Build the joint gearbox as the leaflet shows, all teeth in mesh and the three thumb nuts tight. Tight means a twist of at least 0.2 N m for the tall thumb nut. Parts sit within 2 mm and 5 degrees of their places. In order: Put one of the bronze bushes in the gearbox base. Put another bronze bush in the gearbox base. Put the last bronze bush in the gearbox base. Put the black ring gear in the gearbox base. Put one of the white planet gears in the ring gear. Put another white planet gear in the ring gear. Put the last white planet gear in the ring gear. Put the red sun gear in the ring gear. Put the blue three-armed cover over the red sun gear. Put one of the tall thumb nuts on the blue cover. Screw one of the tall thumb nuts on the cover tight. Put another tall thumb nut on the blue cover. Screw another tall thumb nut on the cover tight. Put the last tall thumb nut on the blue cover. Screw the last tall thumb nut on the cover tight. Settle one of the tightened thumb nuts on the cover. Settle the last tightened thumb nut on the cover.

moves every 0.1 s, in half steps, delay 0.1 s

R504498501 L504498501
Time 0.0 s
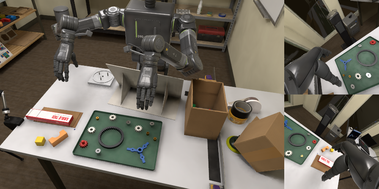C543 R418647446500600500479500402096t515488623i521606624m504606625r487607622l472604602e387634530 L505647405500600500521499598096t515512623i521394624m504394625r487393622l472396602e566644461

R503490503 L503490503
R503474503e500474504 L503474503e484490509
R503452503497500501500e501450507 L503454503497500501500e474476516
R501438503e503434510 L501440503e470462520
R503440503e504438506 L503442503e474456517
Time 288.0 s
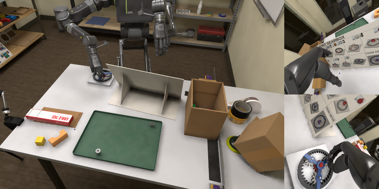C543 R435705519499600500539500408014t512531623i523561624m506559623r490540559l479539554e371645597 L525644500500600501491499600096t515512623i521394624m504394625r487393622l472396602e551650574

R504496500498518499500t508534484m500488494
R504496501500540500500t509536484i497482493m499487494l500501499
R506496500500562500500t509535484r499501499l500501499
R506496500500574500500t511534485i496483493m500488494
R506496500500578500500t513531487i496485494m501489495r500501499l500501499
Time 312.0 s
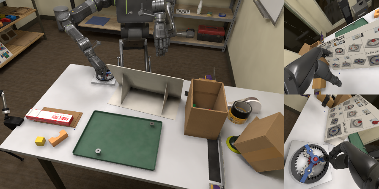C543 R439704517501600498580499440000t517550619i523554625m506551623r490543556l479542551e374645593 L526644500500600501491499600096t515512623i521394624m504394625r487393622l472396602e551650574

R496500511504492501500t499490503i500503499m500507501r500498505l500498504
R494502510503492503500t498478505i501510500m501516503r500500507l500497506
R496502509501492503500t498475505i501512500m501516502r500498508l500499505
Rt500475504i500513500m500511501r500499505l500499505
Rt500489501i500510500l500500503
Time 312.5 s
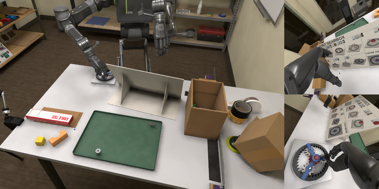C543 R438705518500600499583500444022t515529624i524565625m506566625r490541564l479539557e373645593 L525644500500600501491499600096t515512623i521394624m504394625r487393622l472396602e551650574

Rt500498500i500504500
Ri500499500
hold
R501492503500496500500t500501500i500498500
R502476505500482500500
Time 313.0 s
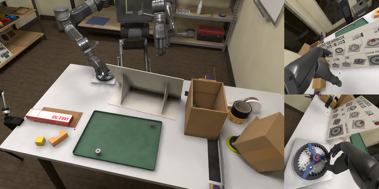C543 R438705518500600499583500444031t515524624i524570625m506569625r490541566l479539560e374645593 L526644500500600501491499600096t515512623i521394624m504394625r487393622l472396602e551650574

R504462506500464500500
R506462507500446500500
R510472508500436500500
R509482510502436501500
R511488511500438500500
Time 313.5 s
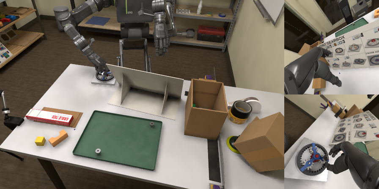C543 R439699519500600499598500478030t515524625i524569625m506569625r490541566l479539560e378645588 L526644500500600501491499600096t515512623i521394624m504394625r487393622l472396602e551650574

R509492510500442500500
R508496512500446500500
R507496509500454500500
R508498507500464500500e528494474
R505498504502478501500e518494481
